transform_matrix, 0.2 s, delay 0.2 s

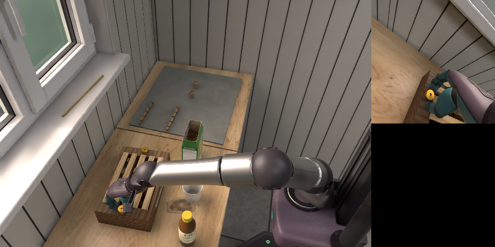R 653 212 108, 0 0 -100, 100 -3 0, 33, tips 15 22 124, 24 71 125, 6 69 125, -10 43 57, -22 41 52. Base. Camera 283 711 1052, 20 -70 -69, -96 -27 -1
matrix: 0.028 1.000 -0.004 0.653 1.000 -0.028 0.002 0.212 0.002 -0.004 -1.000 0.108; gripper: 0.033; thumb: 0.015 0.022 0.124; index: 0.024 0.071 0.125; middle: 0.006 0.069 0.125; ring: -0.010 0.043 0.057; little: -0.022 0.041 0.052
base: 0.000 0.000 0.000

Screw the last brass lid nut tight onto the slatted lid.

matrix: -0.495 0.869 -0.002 0.654 0.869 0.495 0.001 0.212 0.002 -0.001 -1.000 0.104; gripper: 0.035; thumb: 0.015 0.024 0.124; index: 0.024 0.071 0.126; middle: 0.006 0.071 0.125; ring: -0.010 0.040 0.065; little: -0.021 0.039 0.058
